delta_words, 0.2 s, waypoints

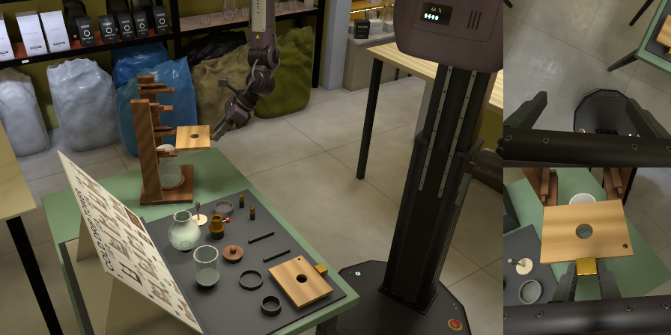R -109 689 1210, -64 77 -6, -9 0 100, 27. L 494 611 745, -22 94 -26, -77 -1 64, 110. Base. Camera 866, 0 56 83, 100 0 0

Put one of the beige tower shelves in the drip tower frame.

R left 3 down 1 near 1 tipaway 0 close 27 L right 0 tipaway 0 B500500500
